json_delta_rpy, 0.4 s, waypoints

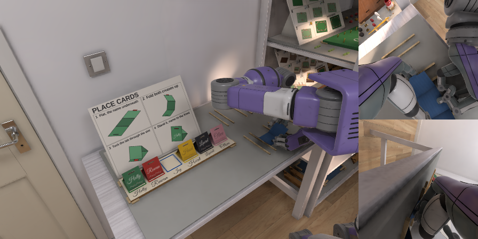R 359 159 820, 76 54 -36, -60 80 -8, 0, tips 22 44 81, 17 48 125, 6 44 74, -10 40 66. L 398 137 870, -22 44 -87, -39 78 49, 96, tips 15 9 124, 21 -104 125, 4 -102 125, -13 -103 122. Base. Camera -381 595 1531, 81 -4 -58, -11 -99 -9

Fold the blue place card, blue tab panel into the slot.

{"right": {"position": {"x": -0.2, "y": 0.3, "z": -2.8}, "rotation": {"roll": -0.3, "pitch": 0.3, "yaw": 0.0}, "thumb": {"thumb_x": 0.0, "thumb_y": 0.1, "thumb_z": 0.1}, "index": {"index_x": -0.8, "index_y": 5.9, "index_z": 1.6}, "middle": {"middle_x": 0.0, "middle_y": -0.1, "middle_z": 0.6}, "ring": {"ring_x": 0.0, "ring_y": 0.0, "ring_z": -0.1}}, "left": {"position": {"x": -7.7, "y": 17.0, "z": 14.3}, "rotation": {"roll": -1.7, "pitch": -0.8, "yaw": 0.0}, "grip": 0.99, "thumb": {"thumb_x": -0.1, "thumb_y": 0.0, "thumb_z": 0.0}, "index": {"index_x": -1.0, "index_y": 2.4, "index_z": 1.0}, "middle": {"middle_x": -0.1, "middle_y": -0.3, "middle_z": 0.1}, "ring": {"ring_x": -0.1, "ring_y": 0.1, "ring_z": 0.0}}, "base": {"forward": 0.0, "left": 0.1, "turn_left": 0.0}}
